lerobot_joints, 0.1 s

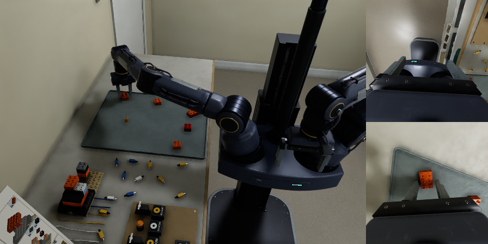R joints 107 61 -64 40 68 84 11, -270 -716 33, 0 0 -100, -45 89 0, 44. L joints -42 20 10 100 -16 77 58, 307 -21 264, 0 0 -100, 0 -100 0, 110. Torso joints 480. Base. Camera 945 -304 906, -77 -7 -64, -12 99 4
{"right_j1.pos": 106.5, "right_j2.pos": 61.1, "right_j3.pos": -64.1, "right_j4.pos": 40.5, "right_j5.pos": 68.3, "right_j6.pos": 84.3, "right_j7.pos": 11.1, "right_grip.pos": 40, "left_j1.pos": -42.2, "left_j2.pos": 19.8, "left_j3.pos": 9.7, "left_j4.pos": 99.9, "left_j5.pos": -15.9, "left_j6.pos": 77.3, "left_j7.pos": 57.7, "left_grip.pos": 100, "t1.pos": 480.3, "forward.pos": 0.0, "left.pos": 0.0, "turn_left.pos": 0.0}

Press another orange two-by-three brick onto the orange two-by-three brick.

{"right_j1.pos": 106.4, "right_j2.pos": 61.6, "right_j3.pos": -63.7, "right_j4.pos": 40.7, "right_j5.pos": 68.4, "right_j6.pos": 83.6, "right_j7.pos": 10.9, "right_grip.pos": 40, "left_j1.pos": -42.2, "left_j2.pos": 19.8, "left_j3.pos": 9.7, "left_j4.pos": 99.9, "left_j5.pos": -15.9, "left_j6.pos": 77.3, "left_j7.pos": 57.7, "left_grip.pos": 100, "t1.pos": 480.3, "forward.pos": 0.0, "left.pos": 0.0, "turn_left.pos": 0.0}
